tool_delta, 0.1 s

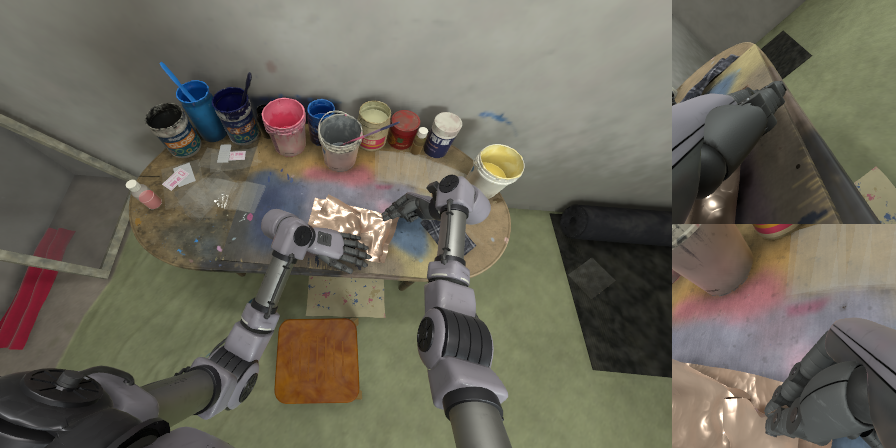R 146 689 349, -82 52 -25, 8 52 85, 0, tips 14 40 126, 21 50 125, 5 50 126, -12 43 56, -28 40 51. L -12 758 239, 7 100 0, -99 7 8, 29, tips 55 -104 74, 30 -143 97, 5 -153 103, -20 -144 97, -44 -122 86. Base. Camera 1248, 0 91 42, 100 0 0

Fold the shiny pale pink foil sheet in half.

R500500500500500500500t502516495i499492497m500493496r500500500l500499501 L502503505496501500485i500500500m500511510r500500500l500501500 B500500500
